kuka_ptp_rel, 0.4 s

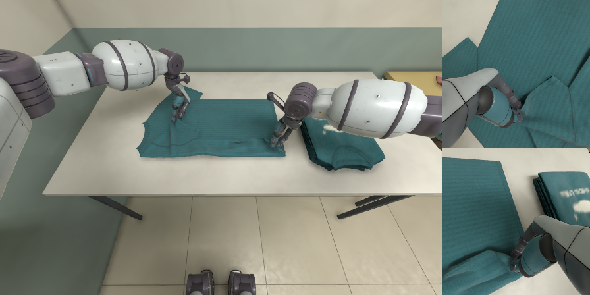R joints 98 56 -98 112 -114 78 -71, 609 -233 837, -31 35 -89, 59 -66 -46, 1, tips 19 44 154, 29 65 155, 6 66 155. L joints 104 32 -103 70 91 -79 7, 752 223 843, -60 36 -71, -61 37 70, 0, tips 22 -47 154, 31 -65 156, 6 -62 155. Torso joints 485. Base. Head 0 56. Camera 184 0 1437, 56 0 -83, 0 -100 0

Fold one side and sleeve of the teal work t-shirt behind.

R: PTP_REL {A1 0.01, A2 0.21, A3 0.11, A4 -0.63, A5 0.20, A6 -0.23, A7 -0.83}
R: GRIP(2.6)
R: SET_thumb({thumb_x 0.3, thumb_y -11.0, thumb_z 2.4})
R: SET_index({index_x 0.6, index_y 11.9, index_z 1.0})
R: SET_middle({middle_x -0.3, middle_y 7.7, middle_z 0.8})
L: PTP_REL {A1 0.25, A2 0.72, A3 0.11, A4 1.17, A5 -0.13, A6 -0.23, A7 0.43}
L: SET_thumb({thumb_x -1.0, thumb_y 10.6, thumb_z 3.2})
L: SET_index({index_x 0.6, index_y -10.0, index_z 2.1})
L: SET_middle({middle_x 0.1, middle_y -8.7, middle_z 1.5})
